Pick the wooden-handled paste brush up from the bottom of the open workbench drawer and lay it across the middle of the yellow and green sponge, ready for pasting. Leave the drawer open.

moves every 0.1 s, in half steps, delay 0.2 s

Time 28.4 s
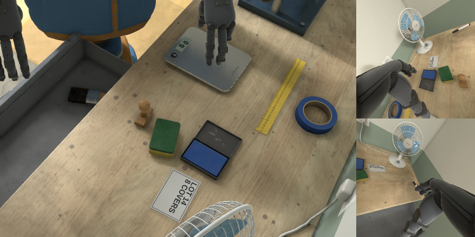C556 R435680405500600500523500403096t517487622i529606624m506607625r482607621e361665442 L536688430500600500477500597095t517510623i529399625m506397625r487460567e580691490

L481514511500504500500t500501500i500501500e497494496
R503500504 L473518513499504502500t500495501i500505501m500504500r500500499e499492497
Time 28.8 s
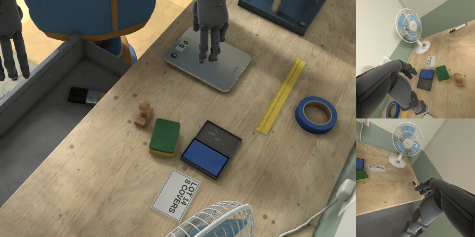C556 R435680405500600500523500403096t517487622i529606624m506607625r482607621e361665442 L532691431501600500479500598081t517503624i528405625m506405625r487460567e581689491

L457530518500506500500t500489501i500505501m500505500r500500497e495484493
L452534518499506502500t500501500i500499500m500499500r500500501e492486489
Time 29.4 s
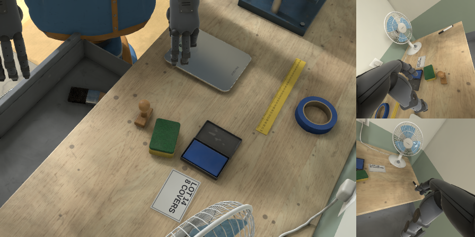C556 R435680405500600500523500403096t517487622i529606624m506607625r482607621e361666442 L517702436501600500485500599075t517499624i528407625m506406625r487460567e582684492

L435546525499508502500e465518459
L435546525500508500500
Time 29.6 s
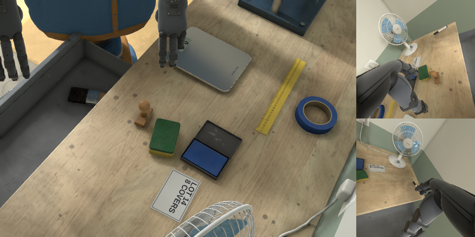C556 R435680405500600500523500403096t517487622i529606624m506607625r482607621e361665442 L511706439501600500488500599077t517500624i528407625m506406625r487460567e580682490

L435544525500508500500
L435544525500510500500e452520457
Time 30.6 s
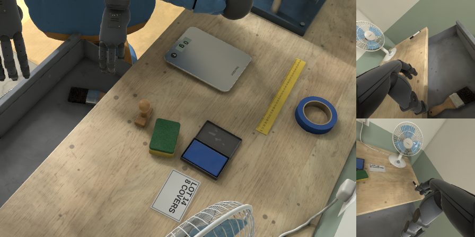C556 R435680406500600500523500403096t517487622i529606624m506607625r482607621e361665442 L476731450501600500503500600077t517500623i528407625m506406625r487460567e556690471

L461528514500506500500
L466526514500506500500
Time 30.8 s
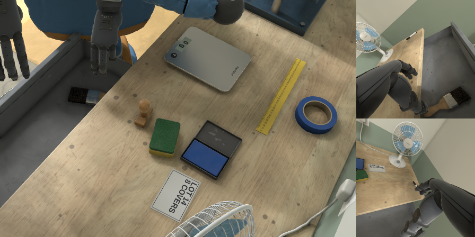C556 R435680406500600500523500403096t517487622i529606624m506607625r482607621e361665442 L470734452500600500505500600077t517500623i528407625m506406625r487460567e551693469

L471520512
L478516511499502502500
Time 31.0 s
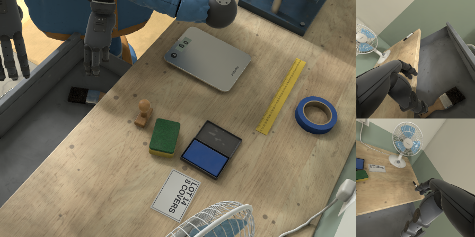C556 R435680406500600500523500403096t517487622i529606624m506607625r482607621e361665442 L466738453501600500507500600077t517500623i528407625m506406625r487460567e547695467

L484510510
L490506506500502500500
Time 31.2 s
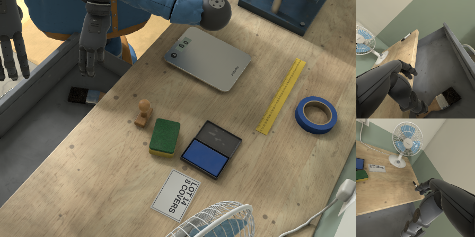C556 R435680406500600500523500403096t517487622i529606624m506607625r482607621e361665442 L463740454500600500508500600077t517500623i528407625m506406625r487460567e544697466

hold
hold
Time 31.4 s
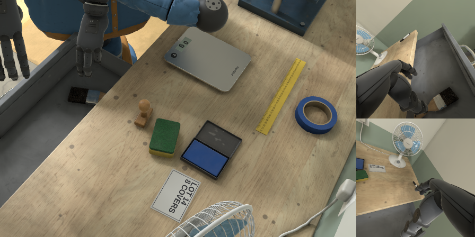C556 R435680406500600500523500403096t517487622i529606624m506607625r482607621e361665442 L461741455500600500509500600077t517500623i528407625m506406625r487460567e542698466

hold
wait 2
L504498506
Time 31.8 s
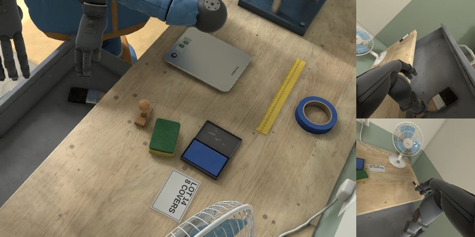C556 R435680406500600500523500403096t517487622i529606624m506607625r482607621e361665442 L461741455500600500509500600077t517500623i528407625m506406625r487460567e541698466

hold
hold
hold
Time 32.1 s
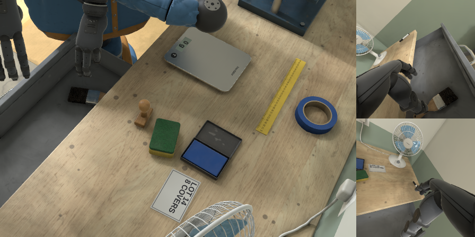C556 R435680406500600500523500403096t517487622i529606624m506607625r482607621e361665442 L461741455500600500509500600077t517500623i528407625m506406625r487460567e541698466

L501504503
L501510503e498500499
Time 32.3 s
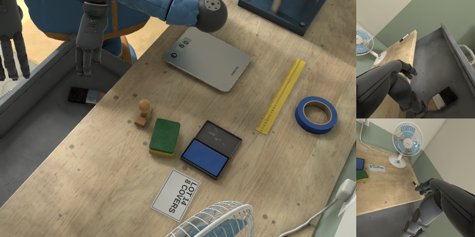C556 R435680406500600500523500403096t517487622i529606624m506607625r482607621e361665442 L461741455500600500509500600077t517500623i528407625m506406625r487460567e541698466

L503520504e502504501
L503528504
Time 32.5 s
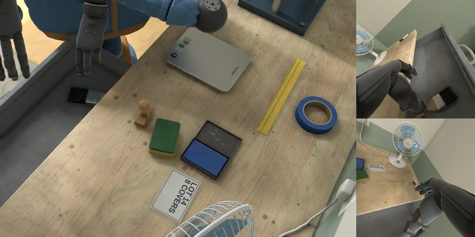C556 R435680406500600500523500403096t517487622i529606624m506607625r482607621e361665442 L461742455500600500509500600077t517500623i528407625m506406625r487460567e541698466

L503538504
L501546503
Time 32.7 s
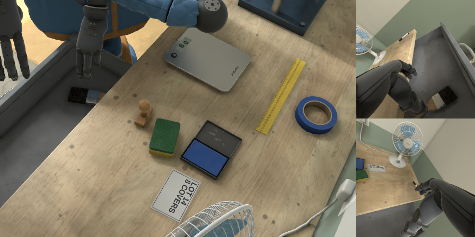C556 R435680406500600500523500403096t517487622i529606624m506607625r482607621e361665442 L462744455500600500509500600077t517500623i528407625m506406625r487460567e542699466

L502554501
L504558502
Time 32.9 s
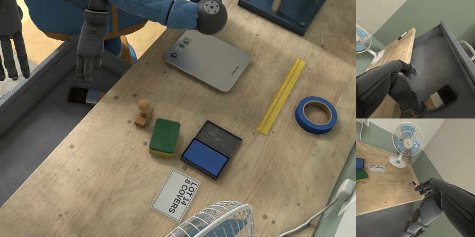C556 R435680406500600500523500403096t517487622i529606624m506607625r482607621e361665442 L462749455500600500509500600077t517500623i528407625m506406625r487460567e542701466

L504562505e502528510
L504564505e500526509
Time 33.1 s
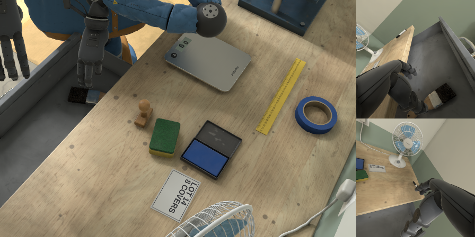C556 R435680406500600500523500403096t517487622i529606624m506607625r482607621e361665442 L462755455500600500509500600077t517500623i528407625m506406625r487460567e542704467

L504562505e500528509
L505560503e499530511
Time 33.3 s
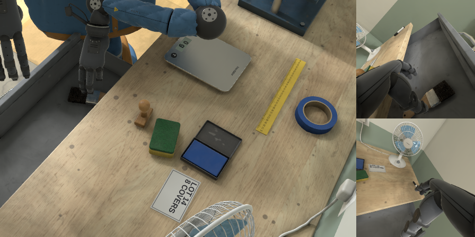C556 R435680406500600500523500403096t517487622i529606624m506607625r482607621e361665442 L462762455500600500509500600077t517500623i528407625m506406625r487460567e542708469

L504556505e499528511
L504548505e497524510
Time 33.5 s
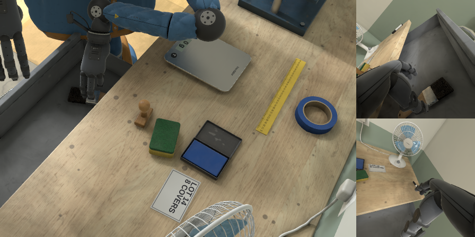C556 R435680406500600500523500403096t517487622i529606624m506607625r482607621e361665442 L462769455500600500509500600077t517500623i528407625m506406625r487460567e543711470

L504540505e498520508
L504532505e497514505
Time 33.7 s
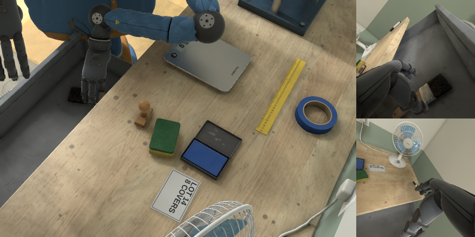C556 R435680406500600500523500403096t517487622i529606624m506607625r482607621e361665442 L462775456500600500509500600077t517500623i528407625m506406625r487460567e543714471

L504522505
L503512504
